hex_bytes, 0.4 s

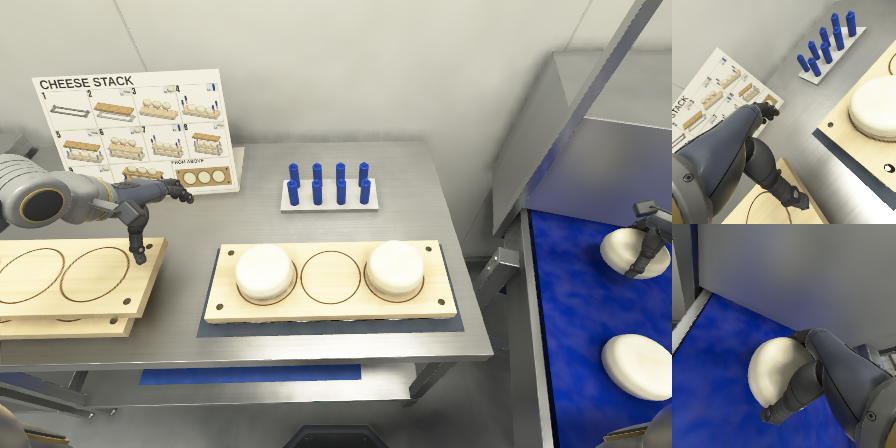R 627 580 378, -2 100 -3, 52 4 85, 96, tips 16 -14 121, 22 110 122, 4 106 125, -13 102 121, -28 101 104. L -313 474 364, 0 100 0, -27 0 -96, 96, tips 15 25 115, 21 -119 116, 5 -120 117, -12 -120 114, -28 -116 93. Base. Head 0 52. Camera 638, 0 78 62, 100 0 0

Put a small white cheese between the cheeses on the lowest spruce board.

80C7F777580080080006A80080080080980C800812816805800800800800800800800800800800800800000800800800800800800800800800800800800800800800800800800800800
